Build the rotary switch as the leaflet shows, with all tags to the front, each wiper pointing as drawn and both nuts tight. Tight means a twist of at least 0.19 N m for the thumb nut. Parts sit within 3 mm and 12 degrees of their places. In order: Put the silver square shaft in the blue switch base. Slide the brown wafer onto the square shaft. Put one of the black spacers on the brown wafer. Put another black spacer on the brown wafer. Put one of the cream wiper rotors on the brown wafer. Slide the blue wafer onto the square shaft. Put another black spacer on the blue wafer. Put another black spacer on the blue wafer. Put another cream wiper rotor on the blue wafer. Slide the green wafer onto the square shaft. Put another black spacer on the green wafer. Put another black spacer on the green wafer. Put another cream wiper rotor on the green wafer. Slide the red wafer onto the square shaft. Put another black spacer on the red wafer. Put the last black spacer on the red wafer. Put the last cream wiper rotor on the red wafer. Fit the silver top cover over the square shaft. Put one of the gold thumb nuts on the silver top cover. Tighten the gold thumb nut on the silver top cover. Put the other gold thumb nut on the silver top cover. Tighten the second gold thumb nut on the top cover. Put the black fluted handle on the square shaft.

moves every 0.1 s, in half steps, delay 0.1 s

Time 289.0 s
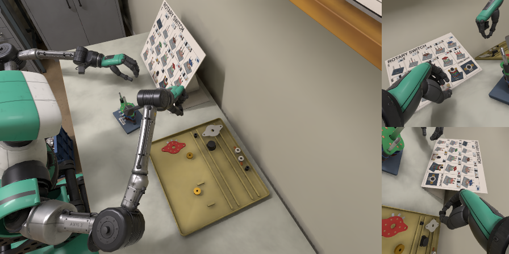C555 R494665385546589503495500600002t515535624i516558625m507545563r490543556l478542551e463652283 L443683444564575484424563486020t515470624i521436625m504435625r488435622l473433609e310673459

R411480515500516500500
R410486516500516500500
R413490516500516500500
R415492516499516501500e485462530
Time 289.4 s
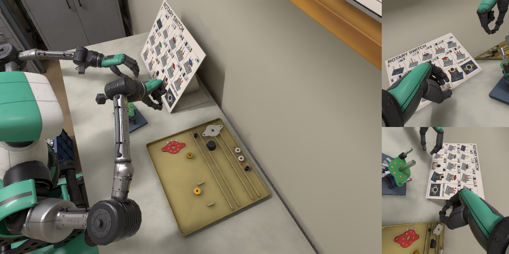C555 R476662388546589497507500600002t515535624i516558625m507545563r490543556l478542551e461646286 L443683444564575484424563486020t515470624i521436625m504435625r488435622l473433609e310674459

R418494516499520501500e480456536
R420496517500526500500
R431496517500526500500
R445498514500522500500
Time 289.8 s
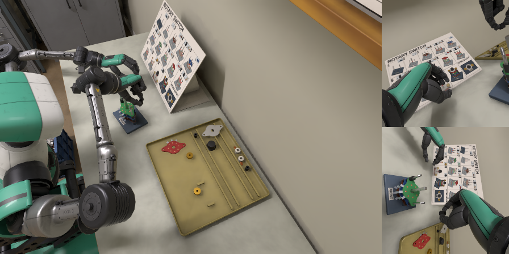C555 R459661391545589490522500598002t515535623i516558625m507545563r490543556l478542551e457637294 L443683444564575484423563486020t515470624i521436625m504435625r488435622l473433609e310674459

R461504509
R472510506t501506499i501495499
R484512502t501503499i500498499m500500501r500500501l501500501
R494514500i500497499m500500502r500499502l501500502
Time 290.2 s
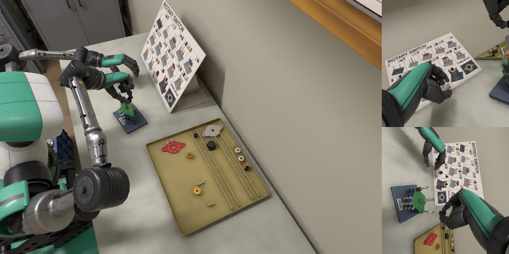C555 R450661393544589486531500595002t515535624i516559625m507545563r490543556l478542551e455633300 L443683444564575484424563486020t515470624i521436625m504435625r488435622l473433609e310674459

R500514500m500499503l501499502
R500512503r500499502l500499502
R499510501500502500500
R499508499
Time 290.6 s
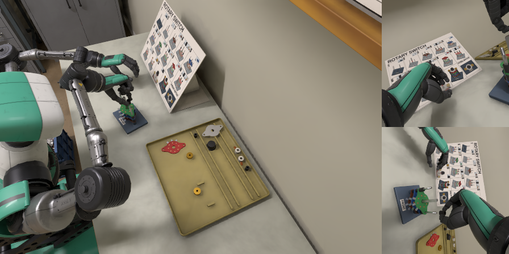C555 R449664394543589486531500595003t515534624i516559625m507544566r490542558l479541553e455634300 L443683444564575484423563486020t515470624i521436625m504435625r488435622l473433609e310674459

R500506500
R500504500
hold
R499502499
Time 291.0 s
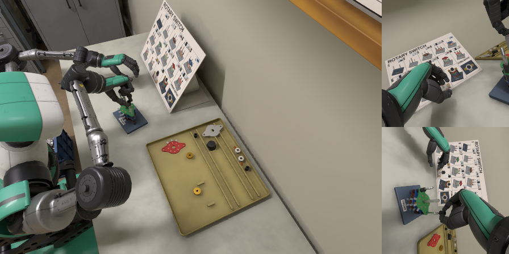C555 R449666394543589485532500595002t515534623i516559625m507544566r490542559l478540554e455634301 L443683444564575484423563486020t515470624i521436625m504435625r488435622l473433609e310674459

hold
R500500500
hold
hold
hold
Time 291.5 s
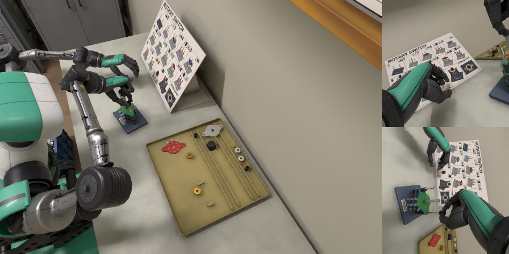C555 R449666394543589485532500595002t515534623i516559625m507544566r490542559l478540554e455635301 L443683444564575484423563486020t515470624i521436625m504435625r488435622l473433609e310674459

R498500496503500503500
R498500496506500503500
R500502497
hold
R500504500
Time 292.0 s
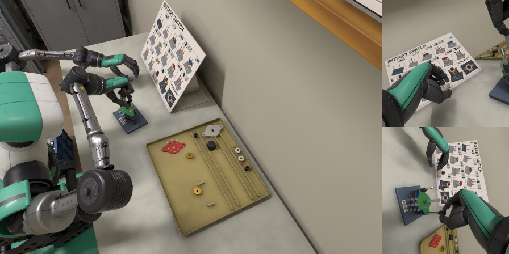C555 R449666393542590488532498595002t515534623i516559625m507544566r490542559l478540554e456635299 L443683444564575484423563486020t515470624i521436625m504435625r488435622l473433609e310674459

R500504497
R500504497
hold
R500504500
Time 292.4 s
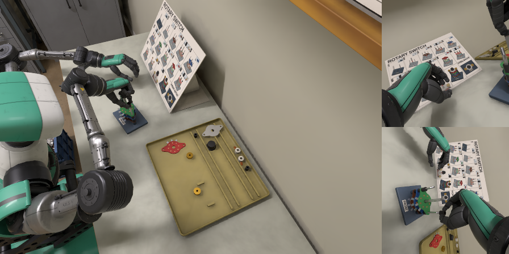C555 R449667393542590488532498595002t515534623i516559625m507544566r490542559l478540554e456636299 L443683444564575484423563486020t515470624i521436625m504435625r488435622l473433609e310674459

R500506500
R501508499e498498496
R501508499e498498496
R500508500e501500499
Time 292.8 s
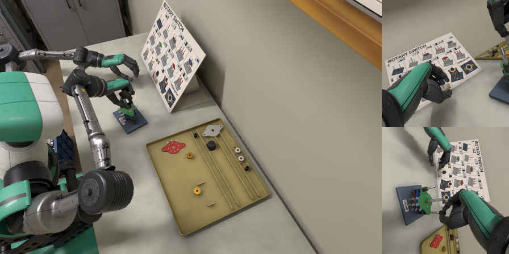C555 R449669393542590488532498595002t515534623i516559625m507544566r490542559l478540554e456636299 L443683444564575484423563486020t515470624i521436625m504435625r488435622l473433609e310674459

R500508500
hold
hold
R500500500
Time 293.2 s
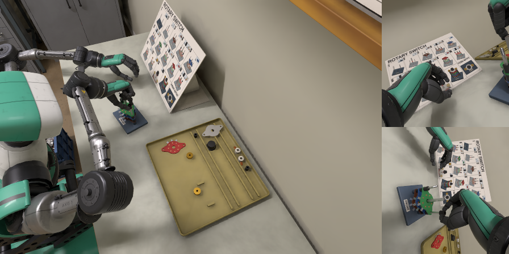C555 R449670393542590488532498595003t516534623i516559625m507544566r490542559l478540554e457636299 L443683444564575484424563486020t515470624i521436625m504435625r488435622l473433609e310674459

hold
Rt499503499i500497499m500500501
Rt500501500i500499500m500500501
Rt500499500i500501500m500500499
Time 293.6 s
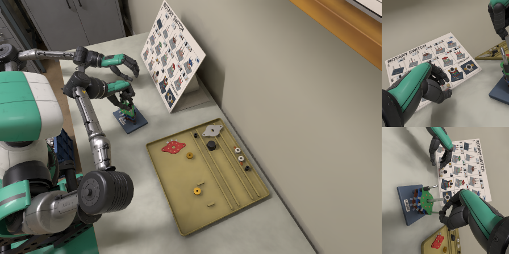C555 R449670393542590488532498595003t516534623i516559625m507544566r490542559l478540554e457636299 L443683444564575484423563486020t515470624i521436625m504435625r488435622l473433609e310674459

Ri500501500m500500499
Rt500498500i500502500
Rt500497500i499503500
Rt500497500
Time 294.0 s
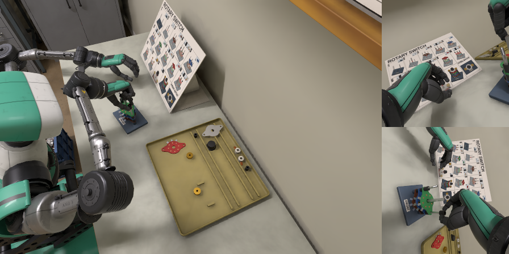C555 R449670393542590488532498595005t515533624i516561625m507544566r490542559l478540554e457636299 L443683444564575484424563486020t515470624i521436625m504435625r488435622l473433609e310674459

Rt500497500i500504500m500500502r500500502l500500502
Rt500497500i500503500r500500503l500499504
Rm500498504r500500504
R500496500m500498504l501499503
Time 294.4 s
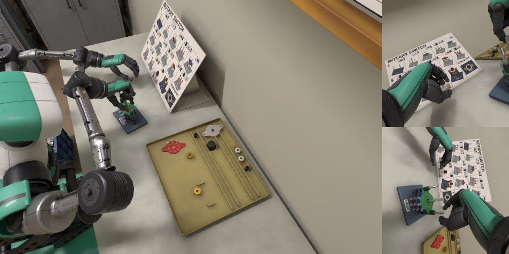C555 R449670393542590488532498595010t515529624i515565625m507544567r490542561l478540555e457636299 L443683444564575484423563486020t515470624i521436625m504435625r488435622l473433609e310674459

R500484500t500499501m500499504r500500502l501499502
R501470499r500500502l500500502
R510458496500498500500m500501502
R524456492501494499500r500499501l500500501
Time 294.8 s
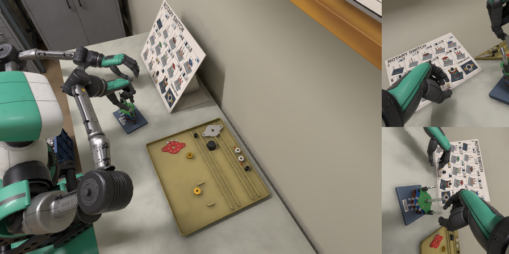C555 R449667393542590487532498595012t515527624i515566625m507542571r490541564l479539559e456635299 L443683444564575484423563486020t515470624i521436625m504435625r488435622l473433609e310674459

R538468486501486499500m499501502r500499501
R545486482501476499500r500499501
R542496482501468496500e516530449
R535498484501466496500m500501501
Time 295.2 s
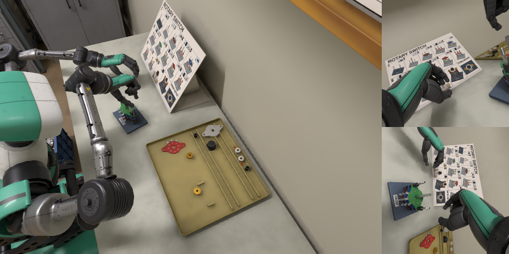C555 R456661391544590492523497597012t515527625i515566625m506543573r490541565l479539560e458638293 L443683444564575484424563486020t515470624i521436625m504435625r488435622l473433609e310674459

R538500484501472499500
R548506485501478499500
R563510480501482499500
R574514477501484499500
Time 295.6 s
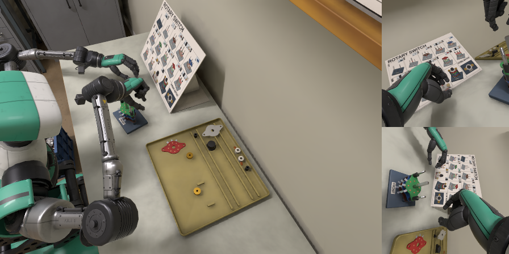C555 R465661388546589503502496600013t515527625i515566625m506544574r490540566l479539560e460645284 L443683444564575484423563486020t515470624i521436625m504435625r488435622l473433609e310673459

R581518475501484499500
R584522475501484499500
R590526472501484499500
R594530471501484499500e502532474
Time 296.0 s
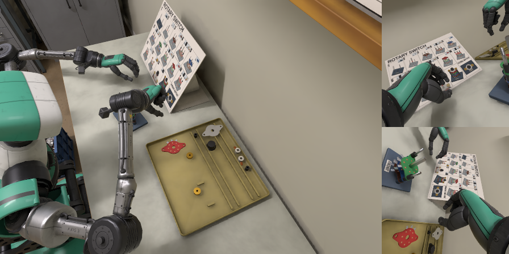C555 R481665383546588509490495599013t515527625i515566625m506544574r490540566l479539560e462653277 L443683444564575484424563486020t515470624i521436625m504435625r488435622l473433609e310673459

R601532469500482497500
R605530468500482497500
R607530469501484499500
R604534469501484499500
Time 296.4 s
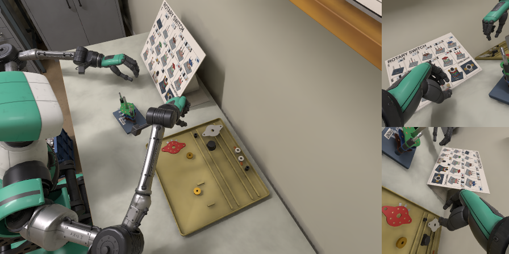C555 R502671377546588515478495597013t515527625i515566625m506544574r490540566l479539560e463660274 L443683444564575484424563486020t515470624i521436625m504435625r488435622l473433609e310674459

R597534471500484497500
R591530471500484497500
R587526470500488497500e508508527
R583526471500492497500
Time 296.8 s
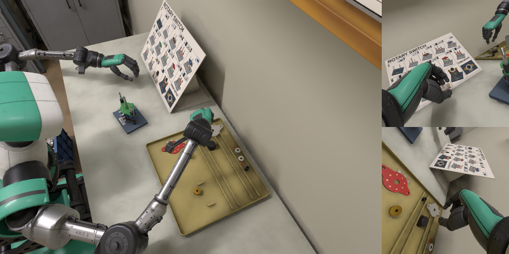C555 R523678371544587521467495594013t515527625i515566625m506544574r490540566l479539560e465666278 L443683444564575484423563486020t515470624i521436625m504435625r488435622l473433609e310674459

R583526474500494497500
R580528477501494499500
R572528480501494499500
R560524483
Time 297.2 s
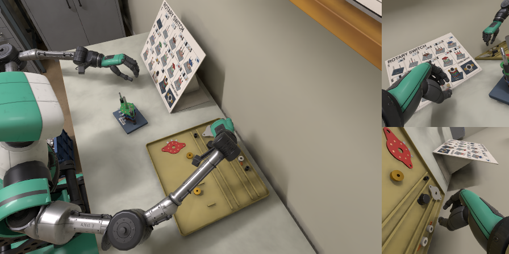C555 R542685366543587524461494592013t515527625i515566625m506544574r490540566l479539560e468667291 L443683444564575484424563486020t515470624i521436625m504435625r488435622l473433609e310674459

R545516488499498499500
R530512492499498499500
R514514497
R504520498
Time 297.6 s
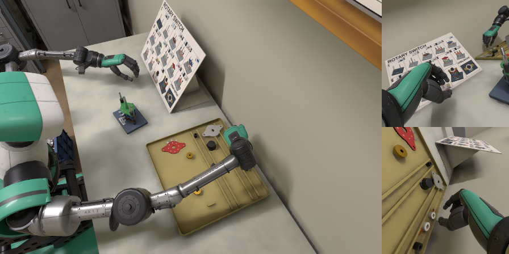C555 R550688364543587525459494591013t515527625i515566625m506544574r490540566l479539560e467665301 L443683444564575484423563486020t515470624i521436625m504435625r488435622l473433609e310674459

R500522500
R500518500
R500512500
R499508501
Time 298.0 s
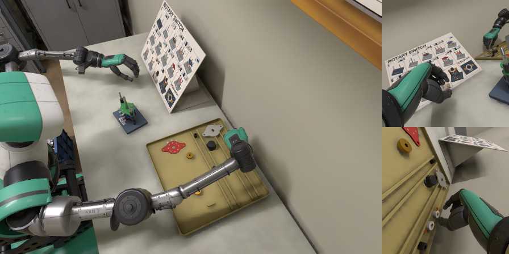C555 R550693363543587525459495591013t515527625i515566625m506544574r490540566l479539560e468668300 L443683444564575484423563486020t515470624i521436625m504435625r488435622l473433609e310674459

R499506499
hold
hold
R499500499
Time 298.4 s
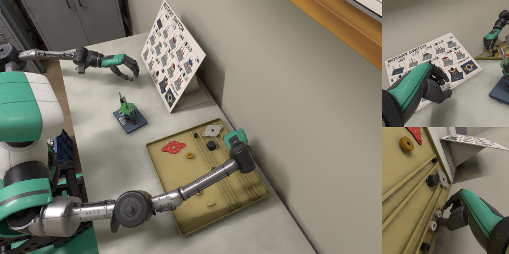C555 R550694363544587525459495591013t515527625i515566625m506544574r490540566l479539560e468669299 L443683444564575484423563486020t515470624i521436625m504435625r488435622l473433609e310674459

hold
hold
hold
R501502501
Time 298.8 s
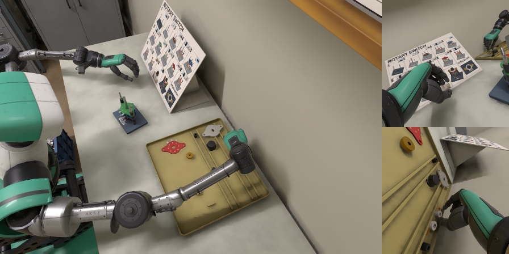C555 R550694363543587525459495591013t515527625i515566625m506544574r490540566l479539560e468669299 L443683444564575484423563486020t515470624i521436625m504435625r488435622l473433609e310674459

R501504501
R501504501
R501504499
hold
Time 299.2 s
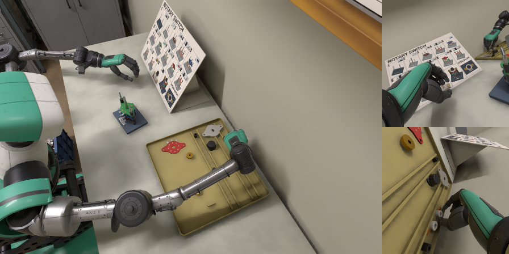C555 R551695363543587525459495591013t515527625i515566625m506544574r490540566l479539560e468669299 L443683444564575484423563486020t515470624i521436625m504435625r488435622l473433609e310674459

R499502499
R499500501
R499500504
R497498506
